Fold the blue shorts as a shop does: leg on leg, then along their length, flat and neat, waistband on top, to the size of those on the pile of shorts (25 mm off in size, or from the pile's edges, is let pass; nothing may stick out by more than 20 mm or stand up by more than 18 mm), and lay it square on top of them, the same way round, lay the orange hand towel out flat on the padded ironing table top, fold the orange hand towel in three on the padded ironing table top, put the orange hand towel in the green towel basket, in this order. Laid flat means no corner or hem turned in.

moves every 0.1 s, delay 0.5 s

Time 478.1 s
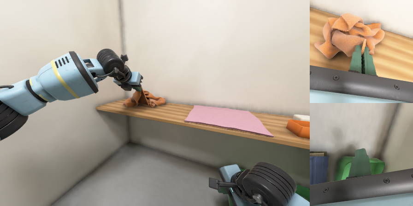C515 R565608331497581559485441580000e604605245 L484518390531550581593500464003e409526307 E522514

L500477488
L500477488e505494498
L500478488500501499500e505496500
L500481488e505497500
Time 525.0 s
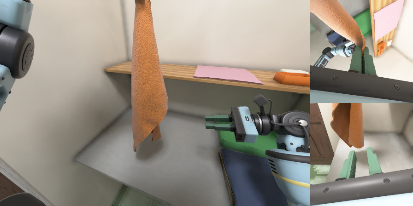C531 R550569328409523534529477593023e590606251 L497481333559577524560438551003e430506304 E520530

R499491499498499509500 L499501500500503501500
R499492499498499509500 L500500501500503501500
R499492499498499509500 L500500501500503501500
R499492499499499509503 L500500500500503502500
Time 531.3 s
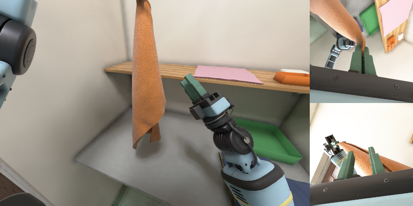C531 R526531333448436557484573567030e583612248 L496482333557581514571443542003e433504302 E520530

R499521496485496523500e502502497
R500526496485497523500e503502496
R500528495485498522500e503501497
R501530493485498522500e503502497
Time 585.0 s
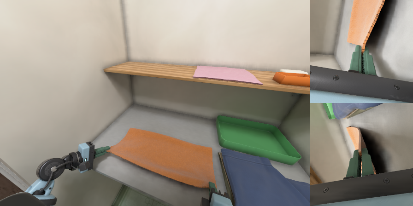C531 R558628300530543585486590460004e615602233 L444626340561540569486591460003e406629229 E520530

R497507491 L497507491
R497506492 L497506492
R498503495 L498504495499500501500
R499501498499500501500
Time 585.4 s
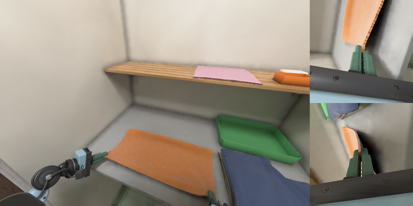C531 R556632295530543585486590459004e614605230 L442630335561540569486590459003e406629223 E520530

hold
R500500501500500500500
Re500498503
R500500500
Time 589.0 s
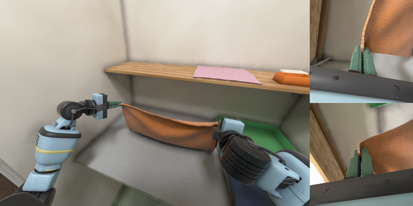C531 R571576338532529590490596473004e617575250 L457575378562528573490596473003e409613286 E520530

R507492519 L507493519502500499500
R507495518502499500500 L507495519
R507497518 L507497518502500500500e512494510
R506499517501500499500 L506498517
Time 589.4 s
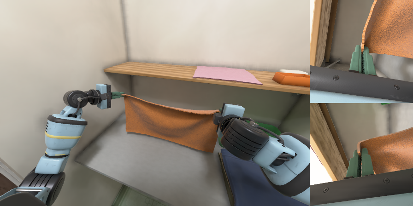C531 R574568347533526591491597476004e616570253 L461567387563525574491596475003e413607294 E520530

R505498517502500499500 L506499517502499499500
R505498516 L505498516
R506499515501500500500 L505499515
R506499514 L505499514501500500500
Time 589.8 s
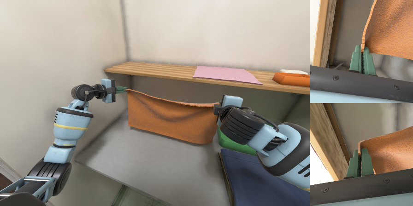C531 R578565355532523592492597478004e614569254 L464564395563522574492597478003e418603299 E520530

R505499512501500499500e496496504 L505499513
R503499507e498496503 L503499507501500499500
hold
L499500500
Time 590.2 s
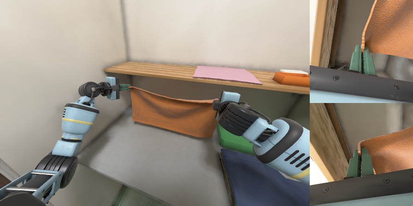C531 R580564363533522592493598480004e612569257 L466563403563520575493598480003e421600302 E520530

hold
hold
hold
hold
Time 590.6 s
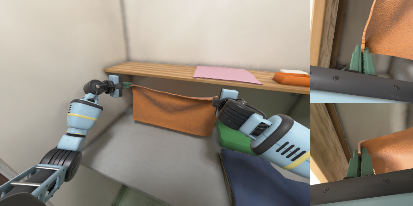C531 R582564367533520592494598481004e611568258 L468563407563519575493598480003e423598304 E520530

R500500500
hold
hold
hold
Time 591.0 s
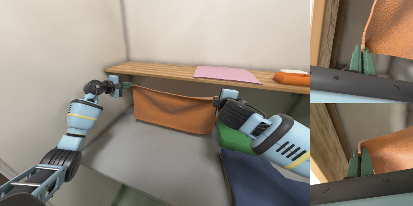C531 R582564367533520592494598481004e611568258 L468563407563519575493598481003e423598304 E520530

hold
hold
hold
hold
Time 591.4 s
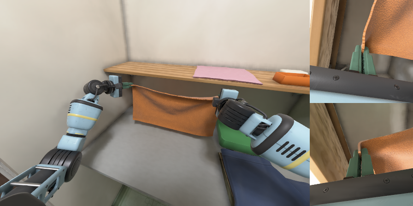C531 R582564367533520592494598481004e611568258 L468563407563519575493598481003e423598304 E520530

hold
hold
hold
hold
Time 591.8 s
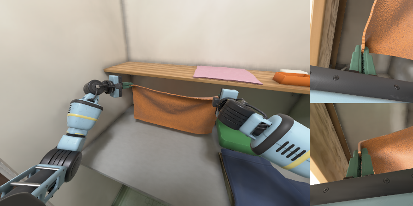C531 R582564367533520592494598481004e611568258 L468563407563519575493598481003e423598304 E520530

hold
hold
hold
hold
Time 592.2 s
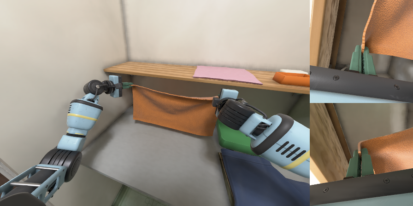C531 R582564367533520592494598481004e611568258 L468563407563519575493598481003e423598304 E520530

hold
hold
hold
hold
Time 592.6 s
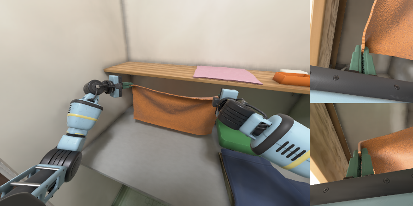C531 R582564367533520592494598481004e611568258 L468563407563519575493598481003e423598304 E520530

hold
hold
hold
hold
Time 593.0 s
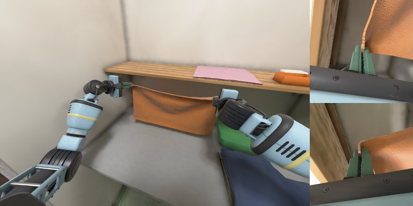C531 R582564367533520592494598481004e611568258 L468563407563519575493598481003e423598304 E520530

hold
hold
hold
hold
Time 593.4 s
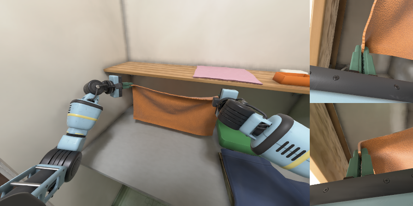C531 R582564367533520592494598481004e611568258 L468563407563519575493598481003e423598304 E520530

hold
hold
hold
hold
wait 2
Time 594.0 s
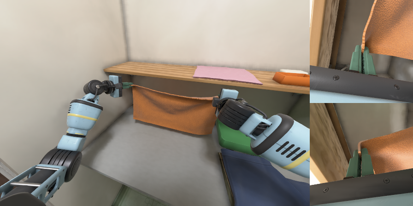C531 R582564367533520592494598481004e611568258 L468563407563519575493598481003e423598304 E520530

hold
hold
R500502500 L500502500
R500505500 L500505500
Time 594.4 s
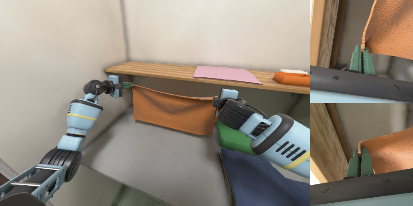C531 R582564367533520592494598481004e611568258 L468563407563519575493598481003e423598304 E520530

R500507500 L500506500
R500506500500500501500 L499506500
R500506499 L499506499
R499506499 L499507499
R499506499 L499506499
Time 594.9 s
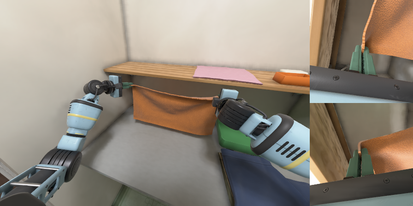C531 R582565367533520592494598481004e611568258 L468564407563519575493598481003e423598304 E520530

R499505498 L499505499
R499505496 L499504497
R499504495 L498504495e501506496
R497503492 L497504492500500501500
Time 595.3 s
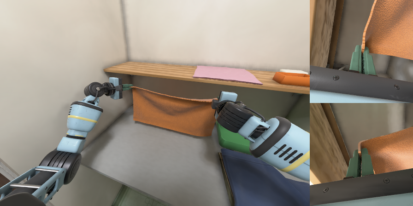C531 R582567367532521592493598481004e611570257 L468566407563519575493598481003e422600303 E520530

R496503489 L497504489
R495504487 L495504487499500500500
R495504485499500501500 L494503485
R495504485 L494503485
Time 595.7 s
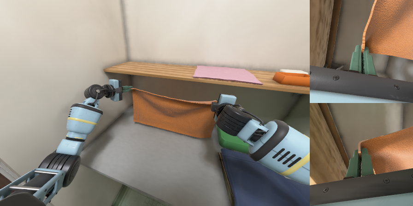C531 R581570366532521592493598480004e611571256 L467569406563519575493598481003e422602301 E520530

R495504485499501500500 L495504485499500500500
R495505486e504500496 L495505486
R494507486499500500500 L495507486499500501500
R495507486 L495508485e495509489
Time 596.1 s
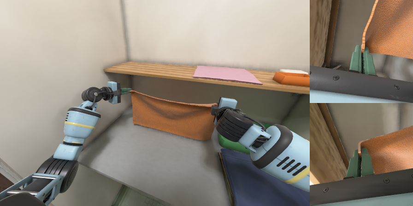C531 R579572361532521592493598480004e613573254 L465570401563520575493598480003e419605297 E520530

R495509486499500501500 L495508485e496510489
R495509486498500501500 L495508486499500500500e495509489
R495509486 L495509486
R495509486499500500500 L495509486499500501500
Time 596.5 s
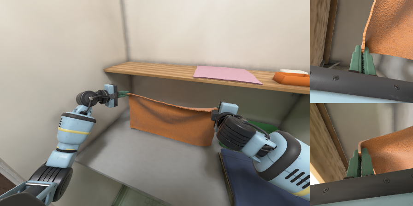C531 R577574354533522592492597479004e615574252 L463573394563521575493597479003e415609293 E520530

R495510487499500500500 L496510487
R496509488499500500500 L496510488499500500500
R496510488499500501500 L495510488498500500500
R495511488499500501500 L495510488
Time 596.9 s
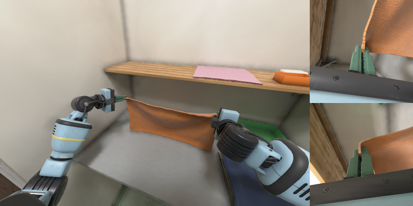C531 R574577348532525591491597477004e616576250 L461576388562523575492597477003e413613287 E520530

R495511489498500500500 L496510489
R496510489 L497510490499500500500
R497510490 L497510490e499506490
R497509491499500501500 L497510491499501501500e499506490
